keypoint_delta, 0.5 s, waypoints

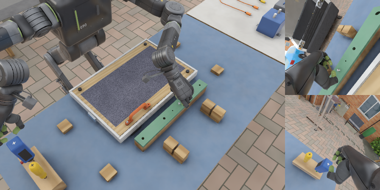R -400 644 324, 1 100 1, -65 1 -76, 10, tips 18 29 106, 18 65 108, 6 43 74, -10 40 66, -21 39 60. L 168 819 581, 24 96 14, -51 0 86, 10, tips 18 -29 106, 18 -65 108, 6 -43 75, -10 -40 66, -21 -39 60. Base. Camera 904, 0 80 60, 100 0 0

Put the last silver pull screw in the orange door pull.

R491501495502501500494500495t500500500i500499500m500500500r500500500l501500499 L500500500500500500500500500t500500500i500500500m500500500r499500500l500500500 B500500500
